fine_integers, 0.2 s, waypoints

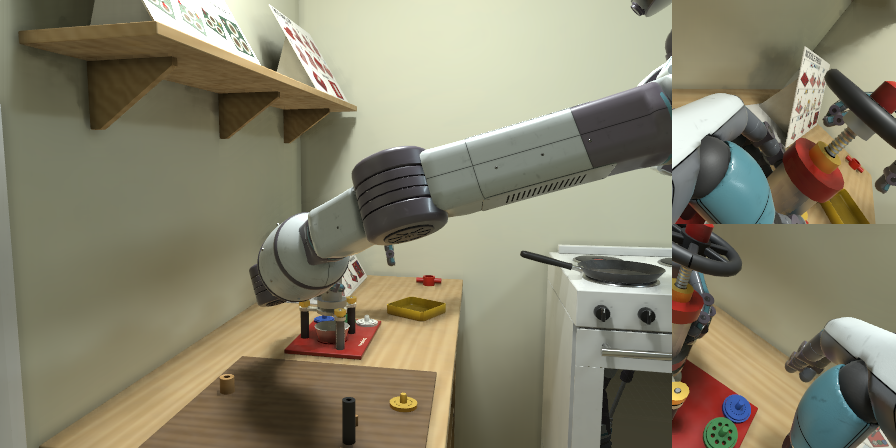R 757 -315 195, 17 4 -98, 96 22 17, 119, tips 21 -14 152, 30 130 154, 6 130 154. L 785 -129 151, -53 -78 -34, -83 56 -1, 43, tips 22 -25 153, 30 -88 154, 6 -88 154. Base. Camera 281 1089 457, 37 -92 -12, -93 -37 -1
75667,-31461,19501,18885,23635,2076,11900,2134,-1359,15191,2991,12968,15357,579,13019,15446,78548,-12921,15088,9231,-17493,6518,4276,2168,-2484,15269,2953,-8777,15421,593,-8825,15419,0,0,0

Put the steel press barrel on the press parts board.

75649,-31439,19538,18882,23633,2078,11900,2126,-1344,15195,2996,12954,15362,572,13006,15450,78507,-12869,15119,9227,-17493,6515,2712,2469,-5818,14364,2958,-6375,14721,588,-7425,15017,-13,-3,1
